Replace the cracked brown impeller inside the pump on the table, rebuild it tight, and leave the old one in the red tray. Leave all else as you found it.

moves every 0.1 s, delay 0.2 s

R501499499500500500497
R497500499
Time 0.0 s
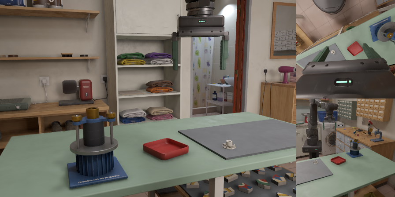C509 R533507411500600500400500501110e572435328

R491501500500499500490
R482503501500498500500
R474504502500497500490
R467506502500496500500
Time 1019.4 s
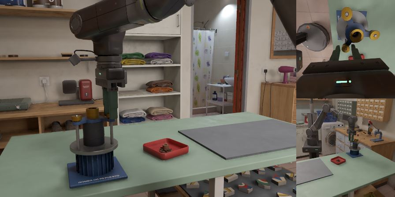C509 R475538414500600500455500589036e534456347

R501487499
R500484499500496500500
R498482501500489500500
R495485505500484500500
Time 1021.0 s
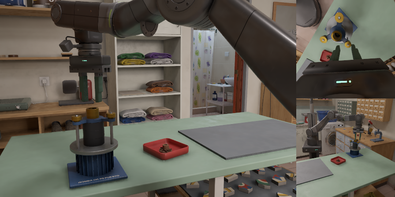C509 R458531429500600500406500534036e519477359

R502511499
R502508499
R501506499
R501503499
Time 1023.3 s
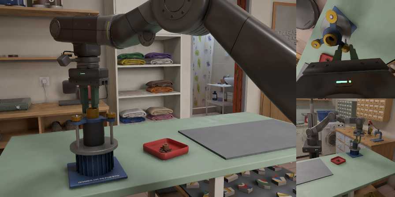C509 R458539429500600500410500544023e519477359

hold
R502498498500505500500
R501498498500510500500
R501498498500512500500
R501498498500511500500
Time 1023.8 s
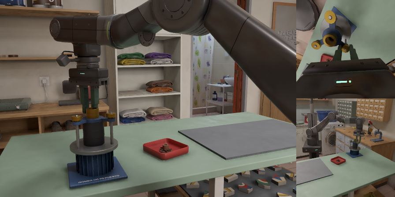C509 R458539429500600500413500550023e519477359

R501498498500507500500
hold
hold
hold
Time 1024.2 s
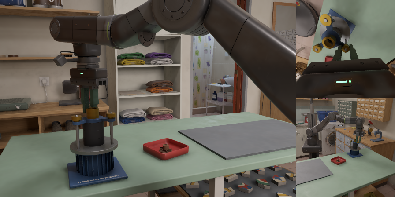C509 R458539429500600500419500558023e519477359

hold
R501498498500505500500
R501498498500508500500
R501498498500509500500
R501498498500509500500
hold
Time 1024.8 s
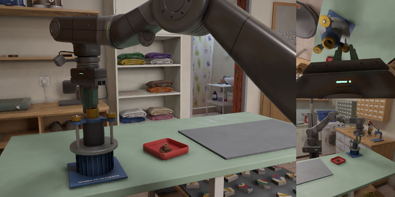C509 R458539429500600500422500563023e519477359

hold
hold
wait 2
R501498498500504500500
R501497498500506500500
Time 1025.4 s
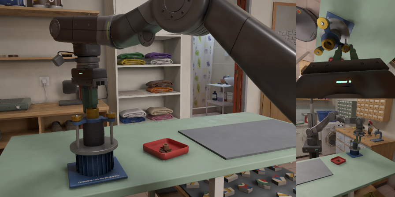C509 R458539429500600500427500568023e519477359

R501497498500507500500
R501497498500507500500
R501497498500505500500
hold
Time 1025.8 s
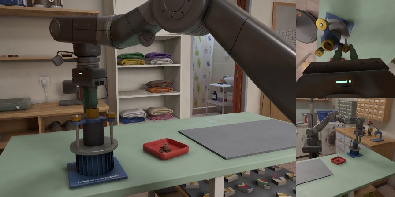C509 R458539429500600500432500573023e519477359

hold
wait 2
R501499499500500500500
hold
hold
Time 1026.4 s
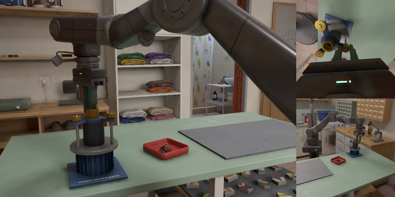C509 R458539429500600500433500574023e519477359

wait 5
R501499499500500500514
R501499499500500500513
hold
hold
hold
